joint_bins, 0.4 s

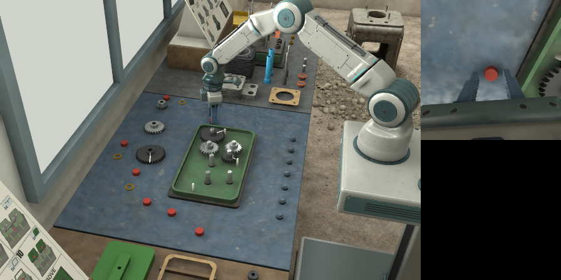R joints 25 58 7 79 -8 43 -38, 629 -214 14, 0 0 -100, -40 92 0, 41. Torso joints 518. Base. Camera 282 1265 1039, 19 -78 -60, -97 -24 1

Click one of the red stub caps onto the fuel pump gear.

128 130 128 127 128 126 128 95 128 128 128 128
